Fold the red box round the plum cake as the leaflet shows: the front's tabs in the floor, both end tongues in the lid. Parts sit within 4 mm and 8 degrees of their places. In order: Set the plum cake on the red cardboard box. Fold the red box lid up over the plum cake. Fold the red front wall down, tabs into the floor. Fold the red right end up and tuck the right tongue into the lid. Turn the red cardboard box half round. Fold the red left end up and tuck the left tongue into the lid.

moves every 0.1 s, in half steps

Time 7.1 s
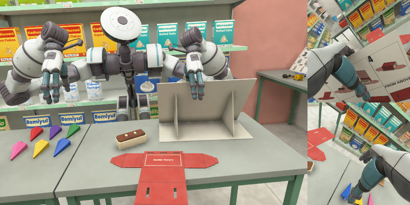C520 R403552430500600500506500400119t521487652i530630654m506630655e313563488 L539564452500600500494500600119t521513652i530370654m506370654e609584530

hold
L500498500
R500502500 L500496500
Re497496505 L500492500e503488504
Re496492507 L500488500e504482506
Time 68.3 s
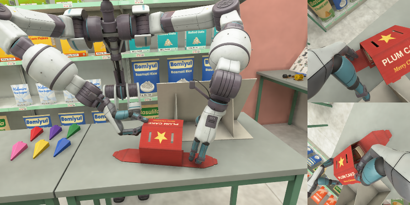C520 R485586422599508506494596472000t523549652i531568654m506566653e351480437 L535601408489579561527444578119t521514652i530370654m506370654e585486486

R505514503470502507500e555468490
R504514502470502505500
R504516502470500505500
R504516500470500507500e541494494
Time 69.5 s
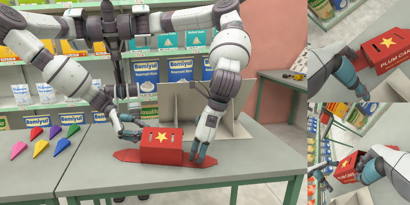C520 R485595424597523495483556419000t523549652i532567654m506566654e365487433 L535601408489579560527444578119t521514652i530370654m506369655e585486487

R504516497470500505500e485562503 L501516503
R504518497471500503500e482566504
R503516495471500503500e481566506
R503518495471500503500e483566507 L501514503m498485497
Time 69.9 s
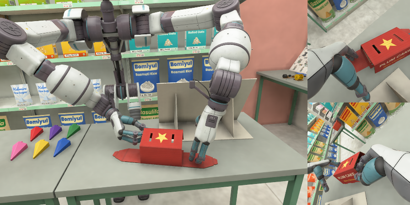C520 R485598423596526491482537409000t523549652i532567654m506566654e361499434 L535601408489579560527444578119t521514652i530370654m506370655e585486487

R503512495480502503500
Re496520504
hold
Lm499485496
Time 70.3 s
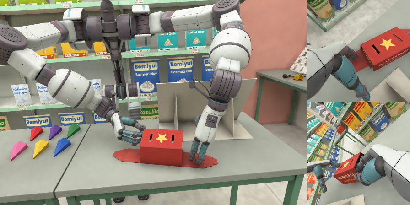C520 R485599423596526488480531407000t523549652i532567654m506567654e360504435 L535601408489579561527444578119t521514652i530370654m505369655e585486486

hold
hold
hold
R502504496497498501500e495512502
R501506494493498501500t501520492m500499500e488522505
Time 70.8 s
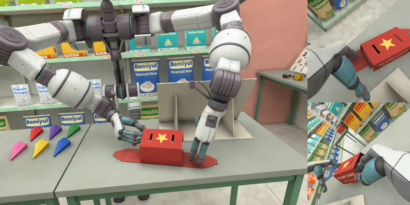C520 R485599423596526488480530407000t523549652i532567654m506567654e359505435 L535601408489579561527444578119t521514652i530370654m506369654e585486486

R501508494488500501500e489530508
R501506494486500502500e492530507 L501514503m499486498
R502512496483500503500
R503512495480500503500 L501516503
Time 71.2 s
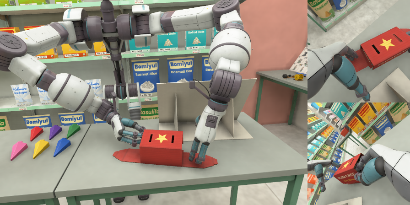C520 R485600422595526486480520404000t523549652i532567654m506567654e358511436 L535601408489579561527444578119t521514652i530370654m506369654e585486486

R504512493480500503500
R502512492480500503500 L501514503m499487498
R502514492482500504500
R503514495483500503500
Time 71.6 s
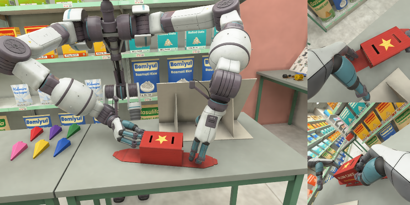C520 R484602421594527482480505402000t523549652i532567654m506567654e361514436 L535601408489579560527444578119t521514652i530370654m506369654e585486486

R504514496486500502500
R504512496487500503500
R504508496490500502500e502518505
R504508496493500501500e492522507
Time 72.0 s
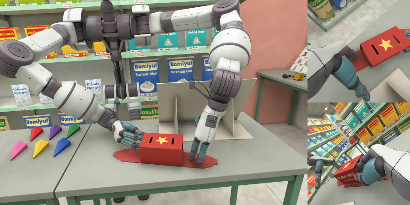C520 R484604420594527479480496402000t523549652i532567654m506567654e362518437 L535601408489579560527444578119t521514652i530370654m506369654e585486486

L501516503
hold
hold
L503514504
Lm499486498
